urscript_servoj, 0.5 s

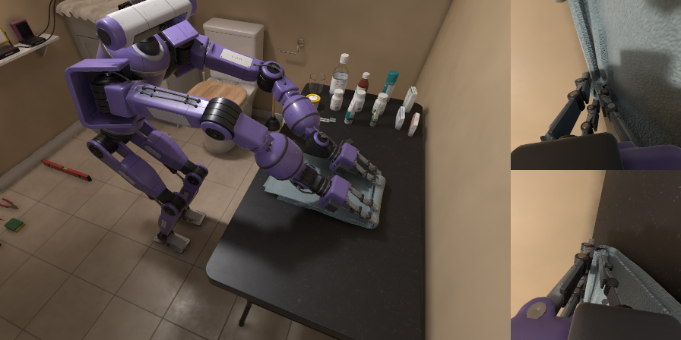R joints 128 29 -145 57 -164 33 57, 951 -90 52, 93 0 -36, -36 0 -93, 16. L joints 104 40 -83 57 5 -38 5, 950 83 51, 93 -1 -37, -37 0 -93, 9. Torso joints 304. Camera 811 -735 833, -26 64 -72, 93 38 0
servoj([2.2403, 0.5079, -2.5320, 0.9974, -2.8691, 0.5770, 0.9903]) # right
rq_move(223) # right
servoj([1.8114, 0.6966, -1.4456, 1.0027, 0.0958, -0.6715, 0.0939]) # left
rq_move(236) # left
set_torso([0.304])

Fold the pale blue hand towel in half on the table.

servoj([2.2376, 0.5502, -2.4410, 1.0022, -2.8473, 0.5760, 0.8770]) # right
rq_move(168) # right
servoj([1.8338, 0.6998, -1.4481, 1.0034, 0.1199, -0.6834, 0.0756]) # left
rq_move(188) # left
